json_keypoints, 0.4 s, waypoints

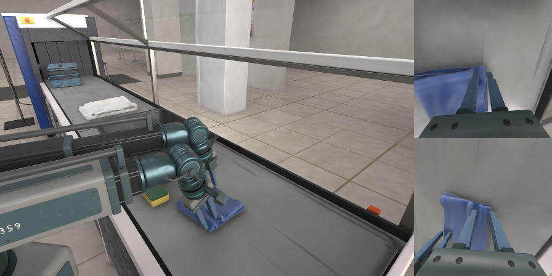R 361 -544 35, 26 -20 -95, -77 55 -33, 30. L 530 -532 32, 22 -18 -96, 77 -57 28, 20. Camera -139 -611 529, 90 13 -42, 13 -99 -1
{"right": {"points": [330.0, -520.6, 148.5, 380.3, -557.9, 43.2, 342.3, -530.3, 27.0]}, "left": {"points": [503.5, -510.8, 146.7, 545.2, -543.1, 37.2, 514.5, -520.6, 26.0]}}

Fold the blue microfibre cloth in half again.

{"right": {"points": [330.7, -520.7, 181.7, 381.2, -558.1, 76.5, 343.1, -530.6, 60.2]}, "left": {"points": [502.7, -510.7, 179.6, 544.7, -543.4, 70.2, 513.8, -520.7, 58.9]}}
